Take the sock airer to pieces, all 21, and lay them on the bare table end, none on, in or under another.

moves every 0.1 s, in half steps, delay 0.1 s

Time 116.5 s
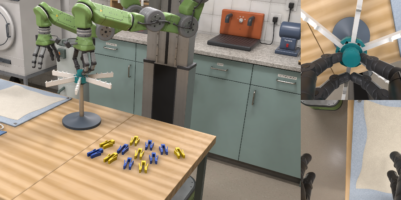C522 R376645710500600500459500409126t518426647i518574647m482574647r482426647e447604730 L437627631500600500435500576023t518520646i518481646m482493642r482506642e506576665

Lt500492497i500511496m500502499
L504498501t500497499i500504499m500501500r500499500
Lt500501500i500499500m500499500r500501500
Lt500501500
Lt500501500i500498500m500498500r500502500
Lt500502500i500498500m500497500r500503500
Lt500505500i500494500m500491501r500509501
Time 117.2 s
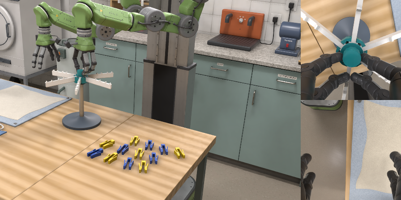C522 R376645710500600500459500409126t518426647i518574647m482574647r482426647e447604730 L437627631500600500436500576028t518523647i518479646m482490643r482508642e506576665

Lt500508500i500493500m500485503r500516503
Lt500505500m500486503r500516503
Lt500501500m500490502r500512503
Lm500494501
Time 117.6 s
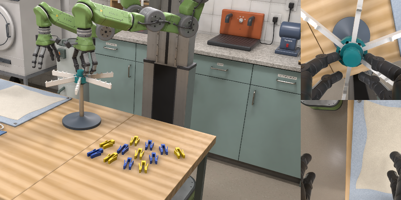C522 R376645710500600500459500409126t518426647i518574647m482574647r482426647e447604730 L437627631500600500436500576041t518529647i518472646m482477645r482523645e506576665

Lr500503501
Lm500498501
Lr500501500
L503498500500508500500
L507498495500548500500
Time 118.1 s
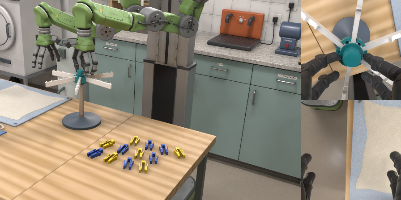C522 R376645710500600500459500409126t518426647i518574647m482574647r482426647e447604730 L437627631500600500436500577041t518528647i518472646m482472647r482528646e506576665

L510500488500592500500
Re502490501 L508502484500612500500
L504498483500616500500e492522488
L501498483500618500500
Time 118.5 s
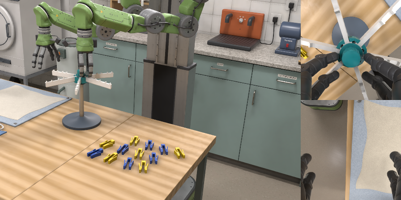C522 R376645710501600500459500409126t518426647i518574647m482574647r482426647e447603730 L438628628500600500497500600041t518528647i518472646m482472647r482528646e505580663

L499500486500618500500
L493496487499618502500
L492500488499618502500
L489498491500618500500
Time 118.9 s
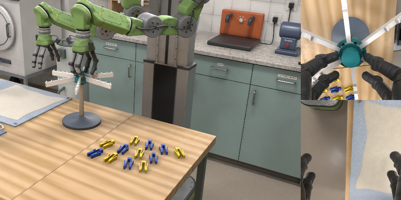C522 R376645710500600500459500409126t518426647i518574647m482574647r482426647e447604730 L437628625500600500567500574041t518528647i518472646m482472647r482528646e503582661

L487498494500618500500
L486498499500618500500
L485498503499616502500
L487498507499618502500
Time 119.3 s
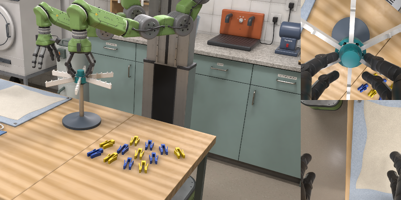C522 R376645710500600500459500409126t518426647i518574647m482574647r482426647e447604730 L433628623500600500599500485041t518528647i518472646m482472647r482528646e498584659

L488498511500618500500
L491498514500618500500
L493498515499616502500
L497498516499616502500
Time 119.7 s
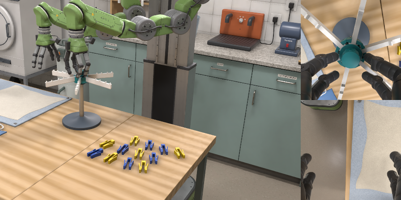C522 R376645710500600500459500409126t518426647i518574647m482574647r482426647e447604730 L430628626500600500552500415041t518528647i518472646m482472647r482528646e496586660

L500498518500616500500
L505498519500618500500e499504507
Re498500499 L508498519500618500500e507496511
L512498517500618500500
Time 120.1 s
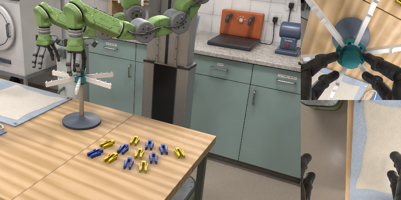C522 R376645710500600500459500409126t518426647i518574647m482574647r482426647e447603730 L429627629500600500469500405041t518528647i518472646m482472647r482528646e496588662

L516500515500618500500
L517500511500616500500
L519498508500616500500
L522498505500618500500
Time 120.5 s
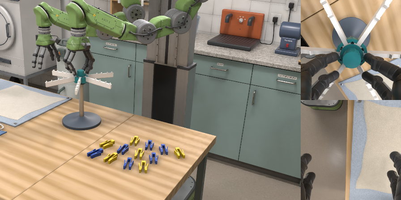C522 R376645710500600500459500409126t518426647i518574647m482574647r482426647e447604730 L431628632500600500412500453041t518528647i518472646m482472647r482528646e498590663

L520498504500610500500
L514500501500568500500
L507498501500524500500
L503498500500504500500
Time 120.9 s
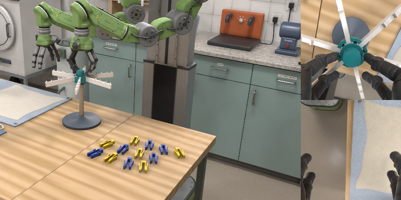C522 R376645710500600500459500409126t518426647i518574647m482574647r482426647e447604730 L435628632500600500403500524041t518528647i518472646m482472647r482528646e500593663

hold
hold
Lt500497500i500502500m500503500r500498500
L503498503t500492500i500507500m500509500r500492500
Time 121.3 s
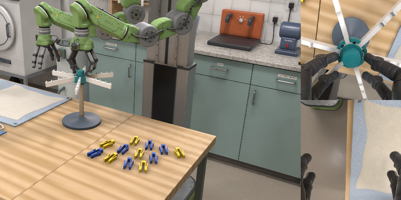C522 R376645710500600500459500409126t518426647i518574647m482574647r482426647e447604730 L434628632500600500403500526041t518528647i518472646m482472647r482528646e500593663

Lt500497500i500502500m500502500r500498500
Re498502499 Lt500495499i500507499m500508498r500493499e502492501
Lt500498500i500501500m500503500r500498500
L502498501500492500500t500496500i500504500m500504500r500496500
